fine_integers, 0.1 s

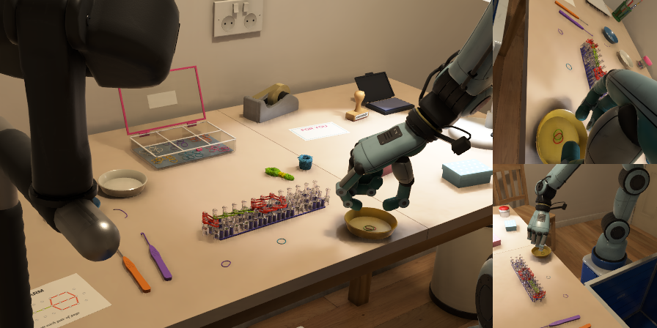R 331 374 39, 6 9 -99, -85 53 0, 20, tips 20 30 128, 20 83 130, 8 52 88, -12 48 78, -25 46 71. Camera -504 -392 622, 54 74 -41, 82 -57 4
33077,37365,3946,-14722,26622,809,1971,2027,2970,12813,2000,8259,13003,777,5183,8825,-1178,4822,7814,-2506,4611,7126

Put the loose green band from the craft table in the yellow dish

33019,36332,7228,-13746,24856,2266,3083,1827,2070,13113,1800,9059,13203,773,5201,8781,-1185,4823,7755,-2465,4614,7124
